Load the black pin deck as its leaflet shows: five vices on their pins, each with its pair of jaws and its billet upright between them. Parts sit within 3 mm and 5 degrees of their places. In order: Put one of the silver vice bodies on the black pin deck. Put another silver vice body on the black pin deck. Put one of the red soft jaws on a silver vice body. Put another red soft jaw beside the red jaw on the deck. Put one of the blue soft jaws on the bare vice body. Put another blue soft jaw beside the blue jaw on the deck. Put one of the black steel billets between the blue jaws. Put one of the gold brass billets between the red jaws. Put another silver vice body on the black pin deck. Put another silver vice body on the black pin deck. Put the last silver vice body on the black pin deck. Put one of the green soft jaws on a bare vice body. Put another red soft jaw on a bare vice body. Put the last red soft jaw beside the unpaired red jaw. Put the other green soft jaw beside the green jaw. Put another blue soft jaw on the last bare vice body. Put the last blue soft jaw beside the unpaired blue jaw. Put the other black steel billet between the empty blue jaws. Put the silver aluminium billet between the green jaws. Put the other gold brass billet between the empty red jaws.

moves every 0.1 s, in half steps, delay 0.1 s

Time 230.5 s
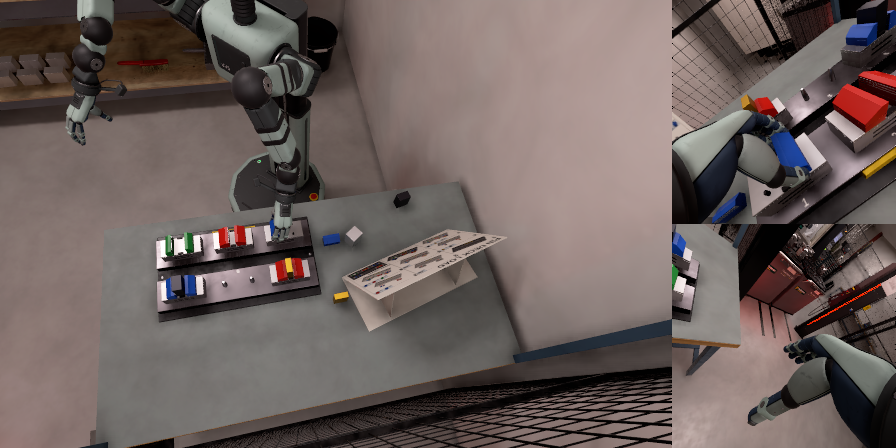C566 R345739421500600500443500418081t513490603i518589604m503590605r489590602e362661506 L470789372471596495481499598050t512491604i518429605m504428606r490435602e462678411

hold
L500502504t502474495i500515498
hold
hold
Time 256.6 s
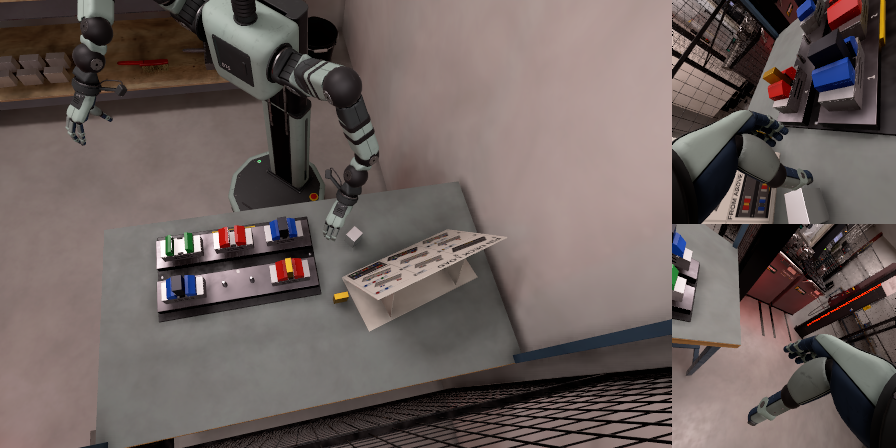C566 R345739421500600500443500418081t513490603i518589604m503590605r489590602e362661506 L518786374500600500547500588058t513496605i518425606m504425605r489425602e514676413

L574528506500536500500
L561528506500530500500
L543526506498522501500
L524522504498512501500
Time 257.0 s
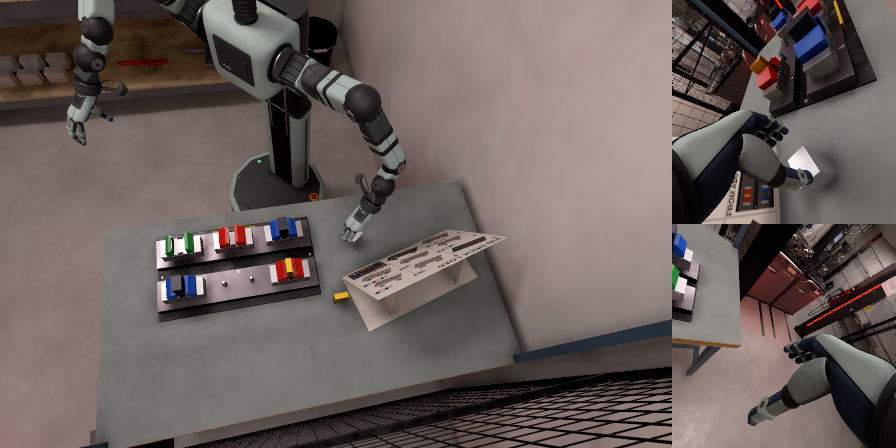C566 R346739421500600500443500418081t513490603i518589604m503590605r489590602e362661506 L533793374500600500567500574058t513496605i518425606m504425605r489425602e527687412

L508516503499504498500
hold
L499500503
hold
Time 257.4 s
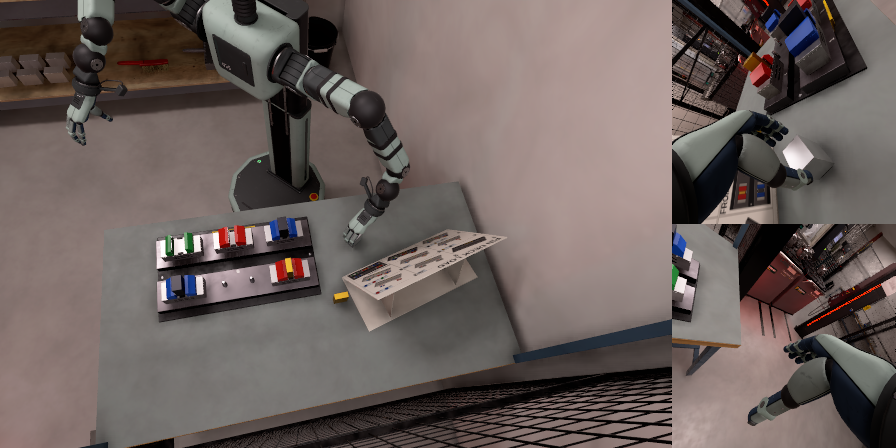C566 R345739421500600500443500418081t513490603i518589604m503590605r489590602e362661506 L535796374500600500570500572058t513496605i518425606m504425605r489425602e530692412

hold
L501500502500496500500
L500504500500494500500
L498518501500494500500
L499532503t500499500m500502500r500501500
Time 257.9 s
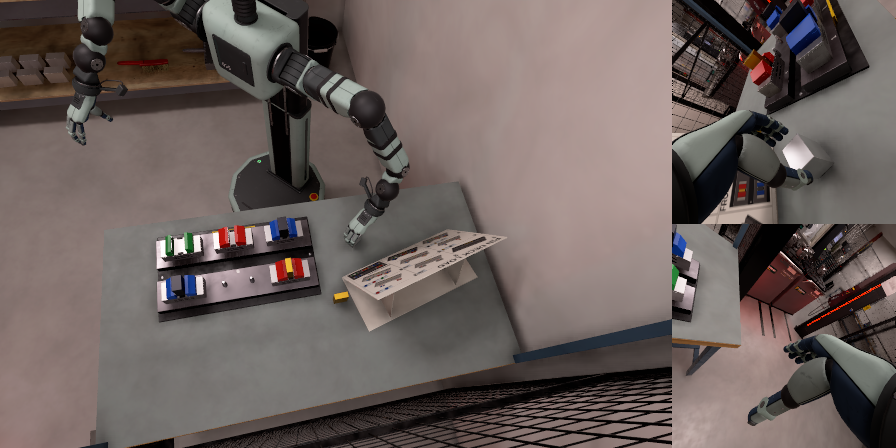C566 R345739421500600500443500418081t513490603i518589604m503590605r489590602e362661506 L535796374500600500568500573058t513496605i518425606m504425605r489425602e530692412

L501532502500498500500t500495500i500504500m500505500r500505500
L501524502t500492500i500507500m500509500r500508500
L499512503t500489500i500510500m500510500r500511500
Lt500490500i500510500m500505500r500505500
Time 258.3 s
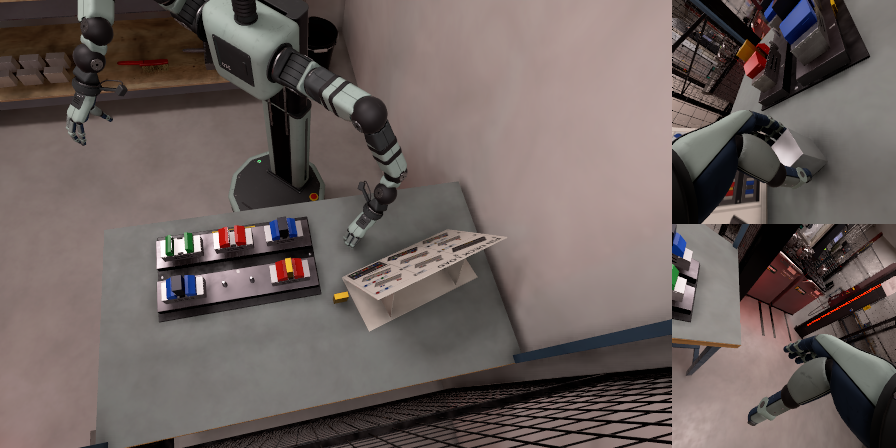C566 R345739421500600500443500418081t513490603i518589604m503590605r489590602e362661506 L535803374500600500567500575051t513492605i518428606m504430606r489429602e532697411

Lt500501500i500504500m500505500r500505500
Lt500501500m500501500r500504500
Lt501485497i500509498m500506498r500505500
L500496504t502467491i499518495m500508497
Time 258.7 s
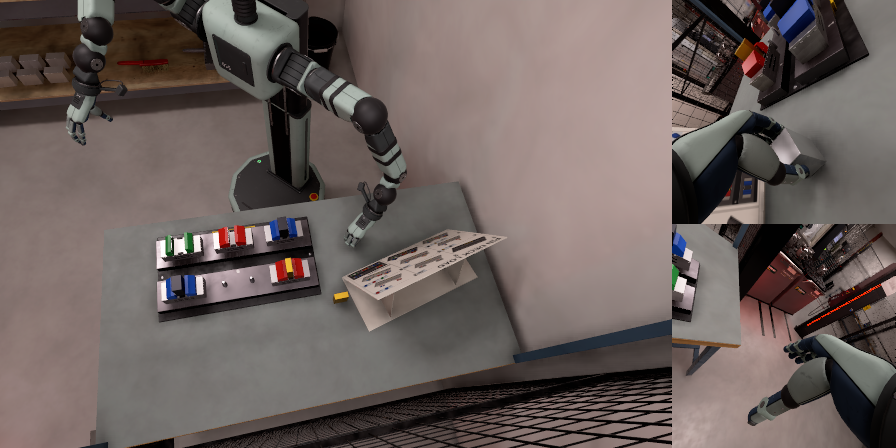C566 R345739421500600500443500418081t513490603i518589604m503590605r489590602e362661506 L535803374500600500567500575042t513490605i518435606m504435606r489436603e533697411

L500488504t504457484i499523493m500512496r501506498
L499472503t503465488i499520495m500510497r501506498
L495446503t503462486i500522494m500511497r501506498
L487420502500498500500t503463486m500512497
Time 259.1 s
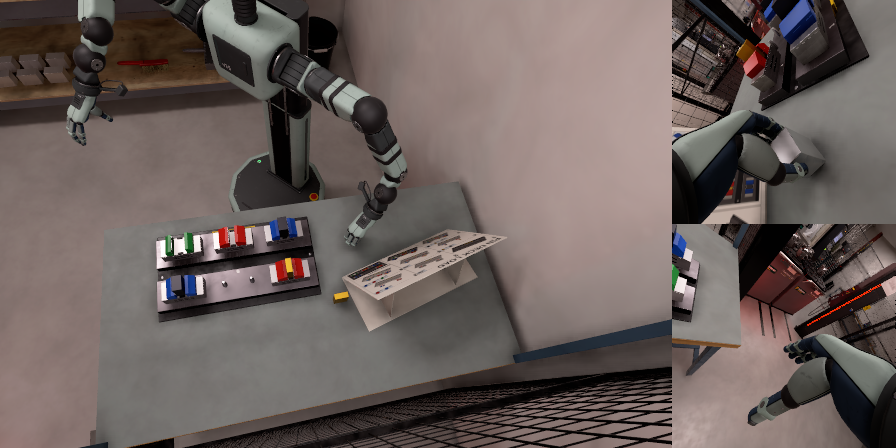C566 R346739421500600500443500418081t513490603i518589604m503590605r489590602e362661506 L535801374500600500567500575038t513486604i517436605m504436605r489440602e532695411

L473406500501494502500t502467489i500520495m500511497r500502500
L457400499503492501500t501472492i499517496m500510497r500500501
L440406496503488501500t500477494i499514497m500507498e432420520
L425418493503486501500t500481496i499512498r500498501e427428523
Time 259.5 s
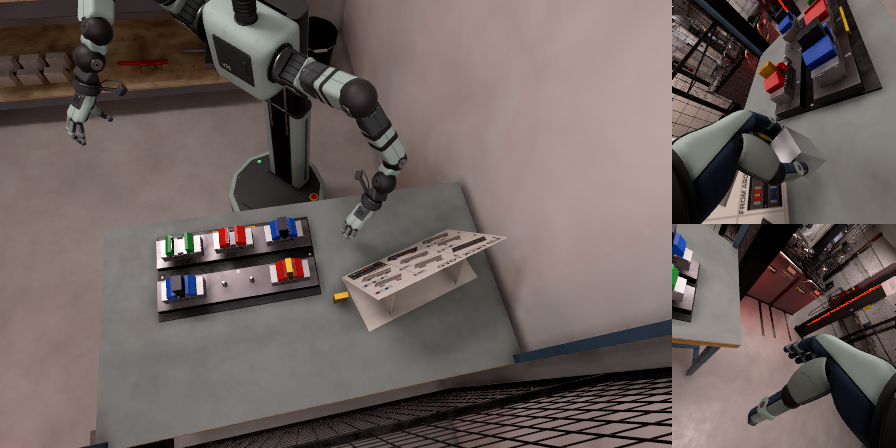C566 R345739421500600500443500418081t513490603i518589604m503590605r489590602e362661506 L530783374500600501564500577038t514486605i518436605m504435605r489442602e522681413

L412434490505484502500t500484496i500510498m500507498
L403446490505482502500t500485497i500511498m500506498r501498500
L399460490505480502500t501483497i500512498m500507499
L394466490505478502500t502475494i499516497m500509498r501500500
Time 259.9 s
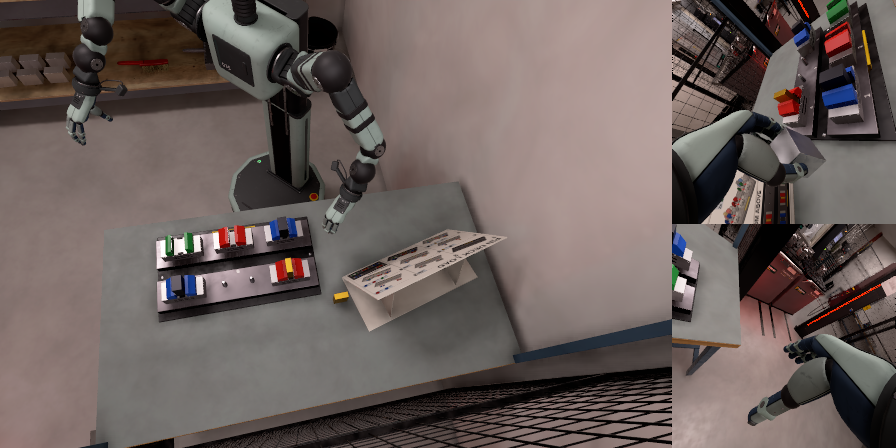C566 R345739421500600500443500418081t513490603i518589604m503590605r489590602e362661506 L512770371499600504554498584039t513487604i518435605m504435605r489441602e505667418

L394474490505478502500t503467490i499520495m500511497r500503499
L392480489504478503500t503466489i499521495m500512497
L392488489504480503500t503465488i499523494m500515496r500503499
L389492488504478504500t503466489
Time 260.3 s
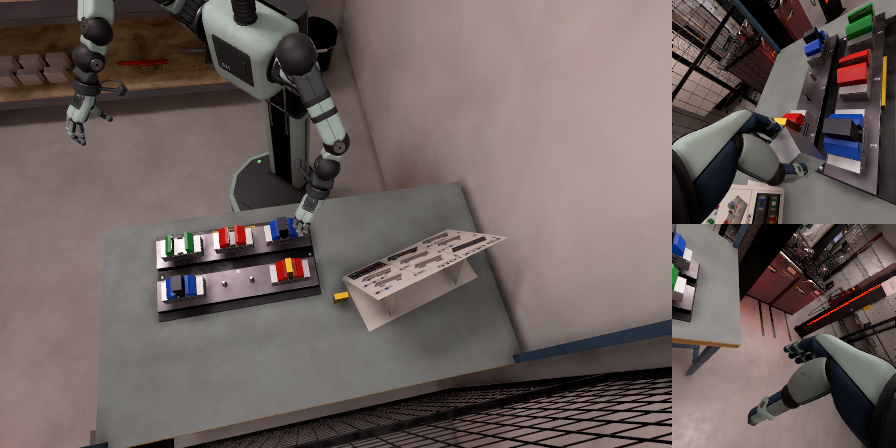C566 R345739421500600500443500418081t513490603i518589604m503590605r489590602e362661506 L490765368497600507540495591038t513486604i518436605m504435605r489442602e485661422

L392496489506478504500t503468490i500522495m500513497r501501500
L391498487504478504500t503471492i500518496m500511498
L391500487504478503500t502475494i500515497m500509498r501500501
L392502489504478504500t502480496i499513497m500508498r500499500
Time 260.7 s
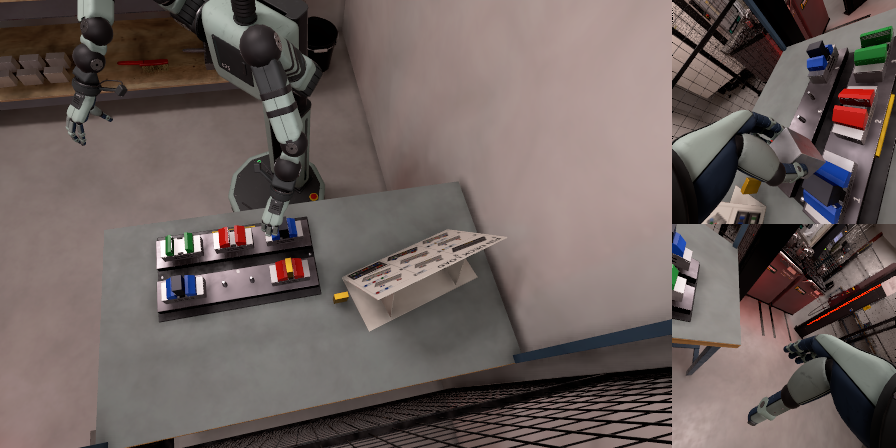C566 R345739421500600500443500418081t513490603i518589604m503590605r489590602e362661506 L467765365493599510526492596038t513487605i518436606m504436606r489442602e465662427

L392504489504478504500t501484497i499511498m500507498
L394506488504478504500t501486497i499509498e453520514
L392506489503478505500t501487498e479514502
L395502487503478505500t501482497i500511498e491512491
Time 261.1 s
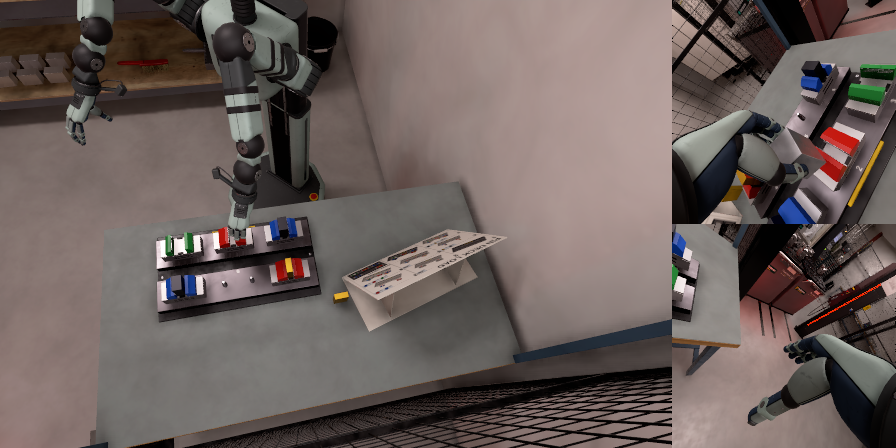C566 R345739421500600500443500418081t513490603i518589604m503590605r489590602e362661506 L443766362489599512511489599039t513487605i518436606m504436606r489442602e451667431

L395502487503478505500t502474494i500516497m500509498e482522487
L395504487503478505500t503466490i499520495m500512497r501501500e478530482
L396504489503478505500e469538482
L401504489503480505500e468544480
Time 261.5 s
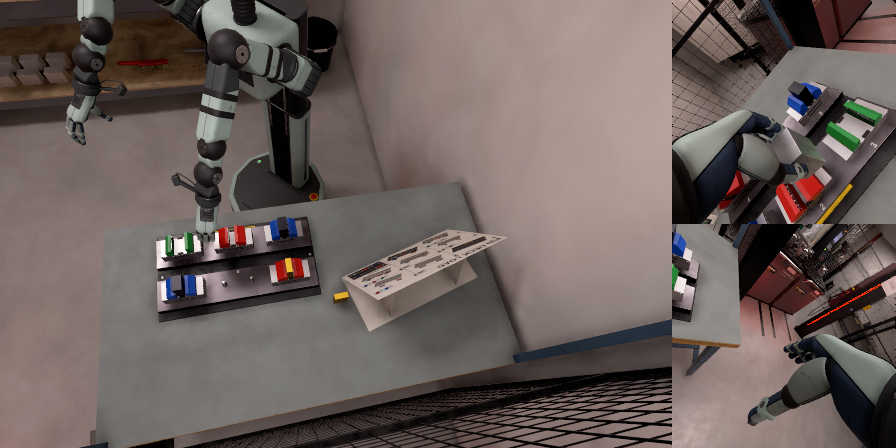C566 R345739421500600500443500418081t513490603i518589604m503590605r489590602e362661506 L420768359484598512495487599038t513487605i518436606m504436606r489442602e448670430

L416508493502484504500t503470491i500519495e473544478
L435510494502486504500t502472492i500517496m500511497e477542480
L462512496t502476494i500515496m500510497r500500501
L484512499499496503500t501479495i500514497
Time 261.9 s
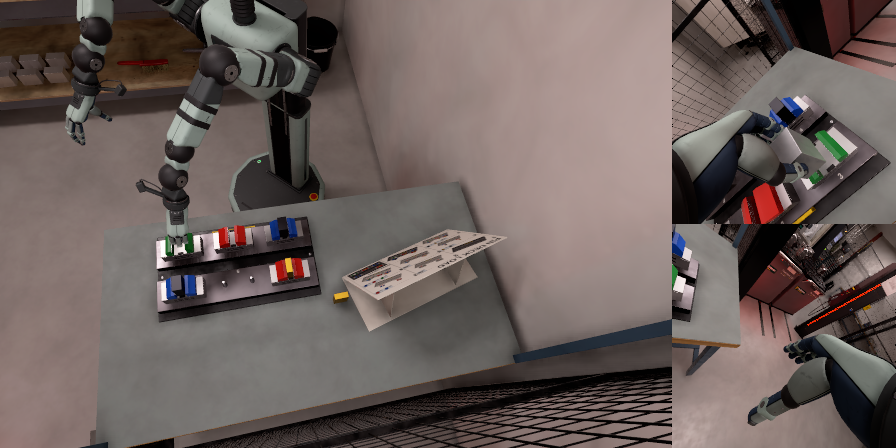C566 R345739421500600500443500418081t513490603i518589604m503590605r489590602e362661506 L402770357480597512483484597038t513487605i518436606m504436606r489442602e442678426

L498508501t501481496i500513498m500509498
L503502501500500500500m500508498
Lr500501500
Li499513497
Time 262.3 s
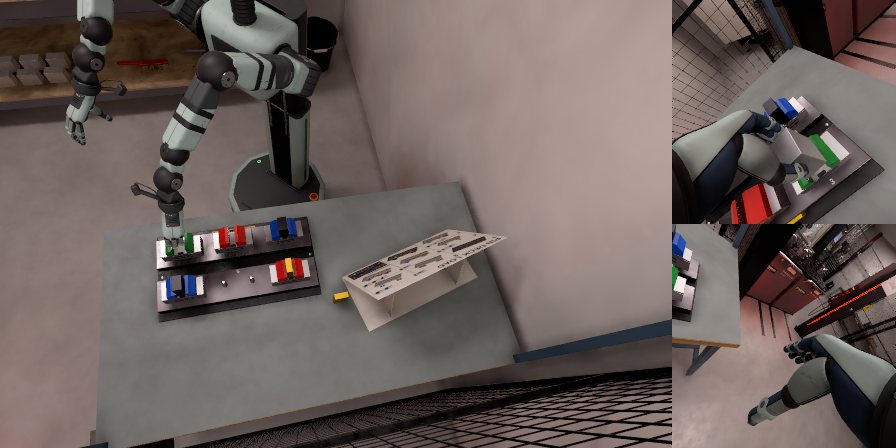C566 R345739421500600500443500418081t513490603i518589604m503590605r489590602e362661506 L399773357479597512481484597039t513487605i518436606m504436606r489442603e441681425

L502496504t501480496
Lt501477495i499515497m500509498
Lt502474494i499516496m500510497r501502500
Lt502473493
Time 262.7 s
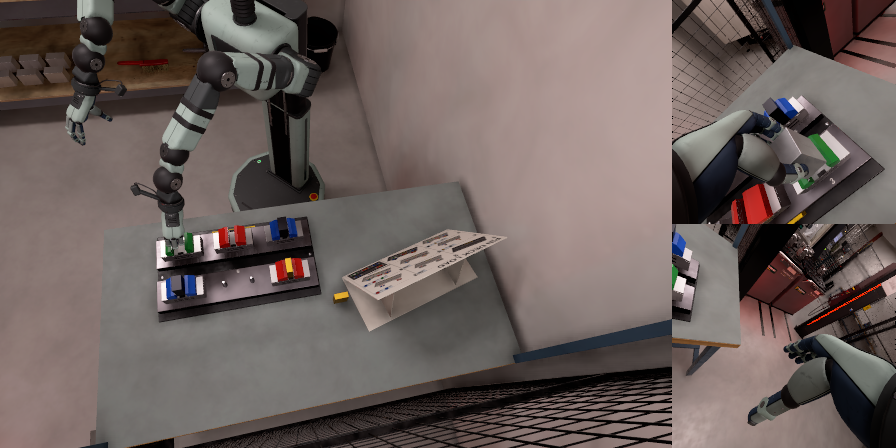C566 R345739421500600500443500418081t513490603i518589604m503590605r489590602e362661506 L399773357479597512481484597039t513487605i518436606m503436606r489443603e441681426

L503496501r501501500
Lt502474493
Lr500499500
L504498500
L506500499498498501500t501475494r500501500
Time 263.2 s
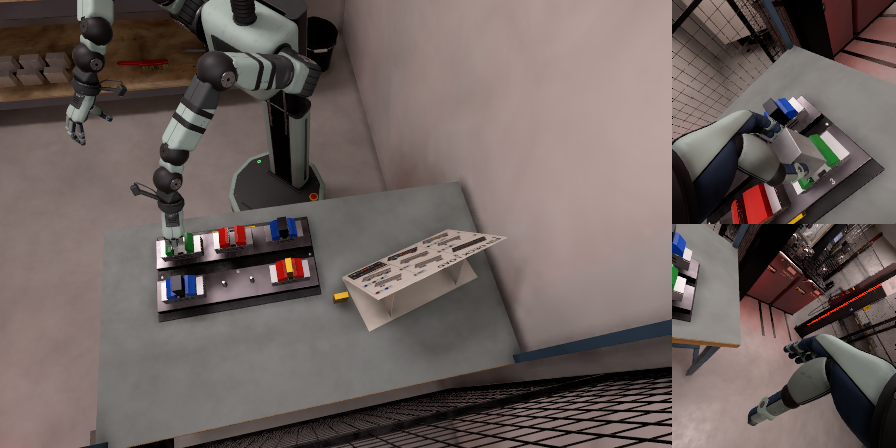C566 R345739421500600500443500418081t513490603i518589604m503590605r489590602e362661506 L399772357479597512481484597038t513487604i517436606m503436606r489443603e441681425

L506502499499496503500
L506506499499496503500t501476495i500515497
L507506501t501477495m500509498r501500500
L508506503t501478495i500514497
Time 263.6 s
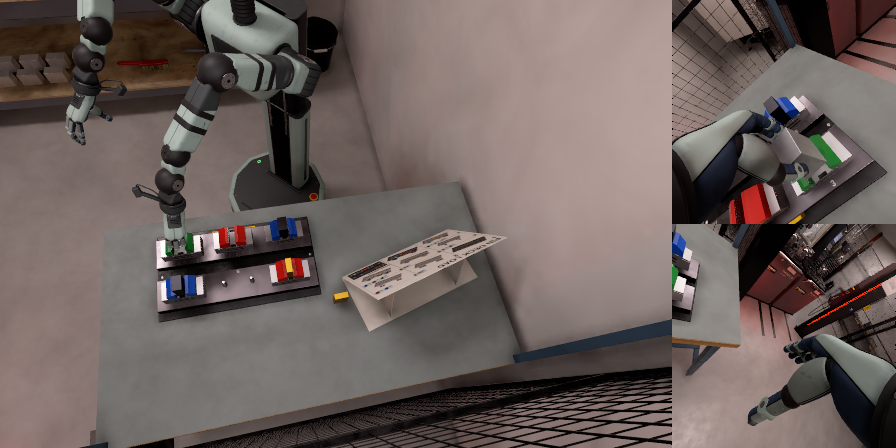C566 R345739421500600500443500418081t513490603i518589604m503590605r489590602e362661506 L400774356478597511479485597038t513487605i517436606m503436606r489443603e441682425

L508506503t500478496r500499500
L508508503t500479496
L508510503r500501499
L508510503t501478495
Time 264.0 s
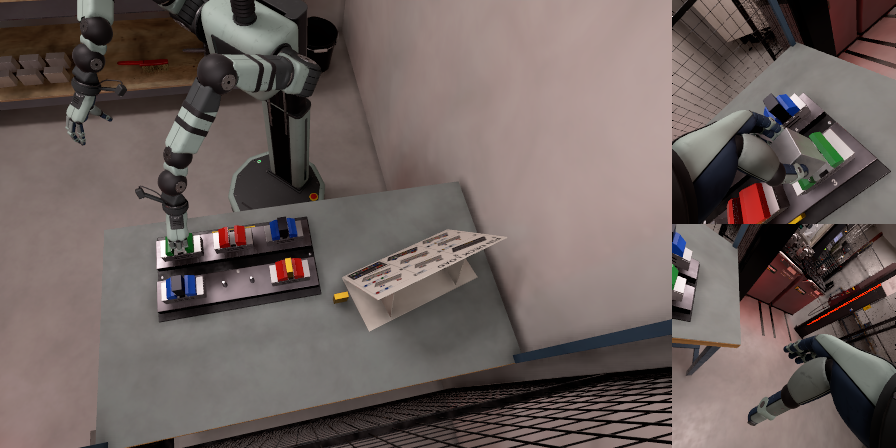C566 R345739421500600500443500418081t513490603i518589604m503590605r489590602e362661506 L401776356478597510479485597039t512488605i518437606m503436606r489442603e441682424

L505512502502500495500t502476495
L496514502503502487500t502475494
L492516502504504480500t502474494i499515497e479536493
L488516499503504479500m500510497e477544489
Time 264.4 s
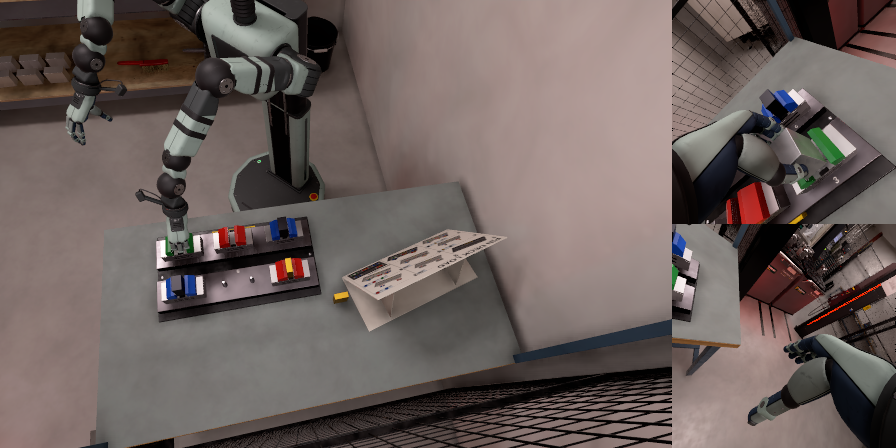C566 R345739421500600500443500418081t513490603i518589604m503590605r489590602e362661506 L401779356484598512480485597039t512487605i518437605m503436606r489443602e439685424

L490514498504502480500
L496512497
L501510497500500496500
L504508496t502476494
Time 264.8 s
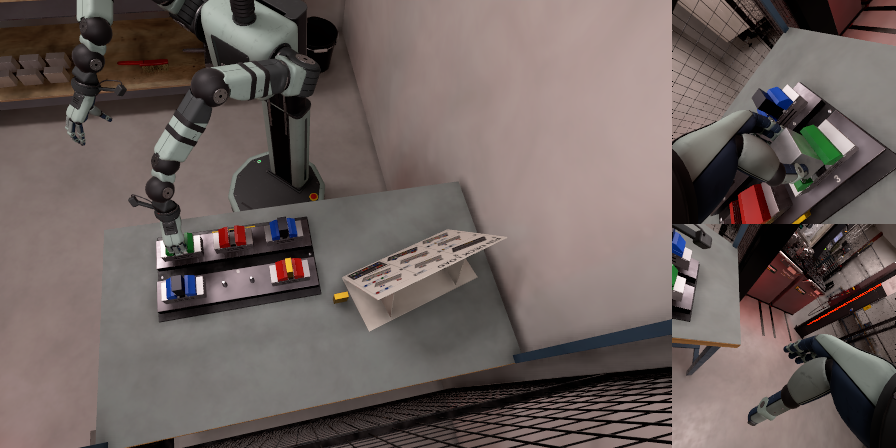C566 R345739421500600500443500418081t513490603i518589604m503590605r489590602e362661506 L399783356495599514479485597038t513487605i517437606m503436606r489443602e435692423

L504506498
L503502501496500500500
L502500504490500498500e494508501
L502502508483500497500
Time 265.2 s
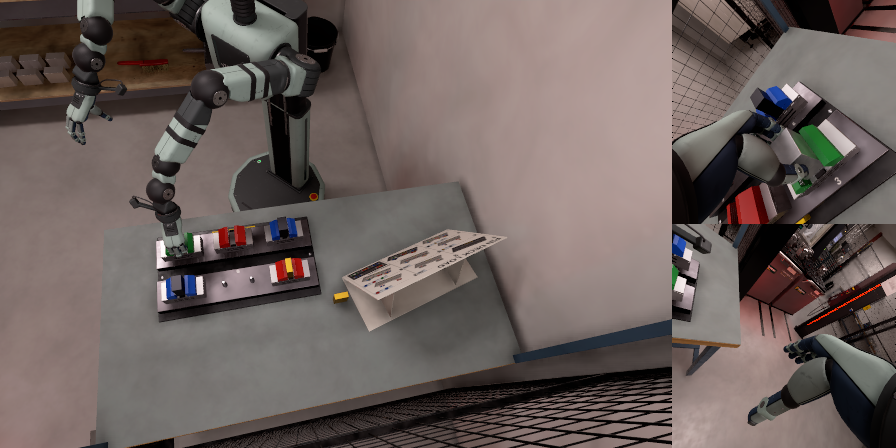C566 R345739422500600500443500418081t513490603i518589604m503590605r489590602e362661506 L399784355496599512479487597038t513488604i517437606m503437605r489443602e434694423

L501502511480500496500e489506510
L501502511483500497500e490508507
L502502508490500498500e490510503
L503500505495500498500
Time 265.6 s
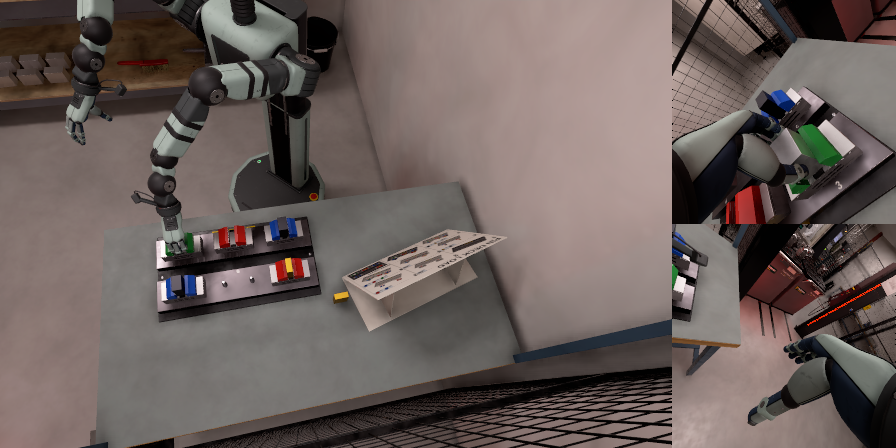C566 R345739422500600500443500418081t513490603i518589604m503590605r489590602e362661506 L399785357498600500479499598038t513488604i517437606m503437605r489443602e433693425

hold
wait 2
L503500501t501486498i500508499m500505499
Lt500499500i500501500m500501500
Lt500501500i500499500m500499500r500499500e505506491
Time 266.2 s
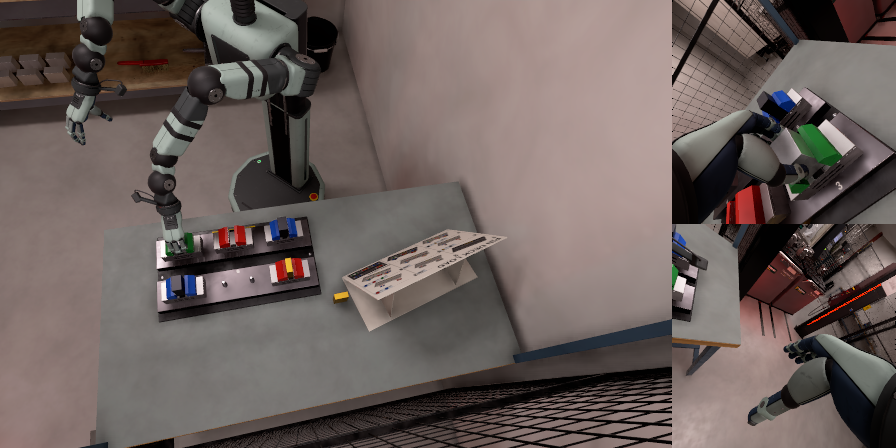C566 R345739422500600500443500418081t513490603i518589604m503590605r489590602e362661506 L399785357499600499479501598039t513488604i517437606m503436606r489443602e432694426

hold
Lt500501500i500499500m500499500r500498500
Li500499500m500499500r500497500
Lt500504500i500495500m500495500r500494500
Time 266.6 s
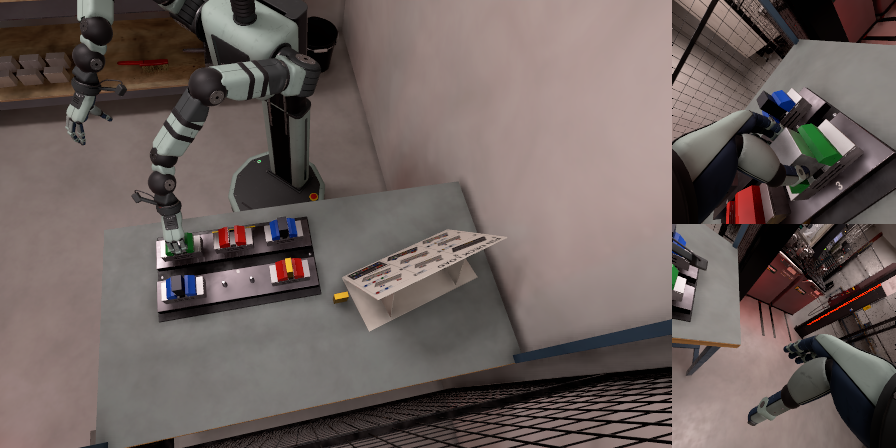C566 R345739421500600500443500418081t513490603i518589604m503590605r489590602e362661506 L399785357499600499479501598043t513491604i517435606m503435606r489442602e433694425

Lt500506500i500492500m500493500r500487500
Lt500504500r501486500
Lt500501500i500497500r501486500
Lt500499500r501495500
